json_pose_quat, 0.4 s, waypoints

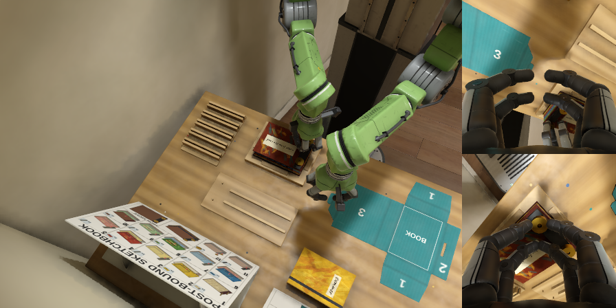R 311 15 72, 0 0 -100, 50 87 0, 18, tips 18 -16 146, 18 18 146, -18 4 146, -18 -7 146. L 416 166 118, 0 0 -100, 61 -79 0, 12, tips 18 14 131, 18 -14 131, -18 -14 131, -18 14 131. Base. Camera 779 252 1014, -28 -36 -89, -66 75 -9
{"right": {"position": [0.311, 0.015, 0.072], "rotation": [0.000, -0.256, -0.967, 0.000], "gripper": 0.018, "thumb": [0.018, -0.016, 0.146], "index": [0.018, 0.018, 0.146], "middle": [-0.018, 0.004, 0.146], "ring": [-0.018, -0.007, 0.146]}, "left": {"position": [0.416, 0.166, 0.118], "rotation": [0.002, -0.946, -0.323, -0.001], "gripper": 0.012, "thumb": [0.018, 0.014, 0.131], "index": [0.018, -0.014, 0.131], "middle": [-0.018, -0.014, 0.131], "ring": [-0.018, 0.014, 0.131]}, "base": [0.000, 0.000, 0.000]}

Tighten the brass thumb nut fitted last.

{"right": {"position": [0.306, 0.009, 0.073], "rotation": [-0.002, -0.460, -0.888, 0.003], "gripper": 0.004, "thumb": [0.018, -0.008, 0.143], "index": [0.017, 0.008, 0.143], "middle": [-0.018, -0.006, 0.141], "ring": [-0.018, 0.003, 0.141]}, "left": {"position": [0.417, 0.166, 0.117], "rotation": [-0.001, -0.947, -0.322, -0.001], "thumb": [0.018, 0.015, 0.131], "index": [0.018, -0.015, 0.131]}}
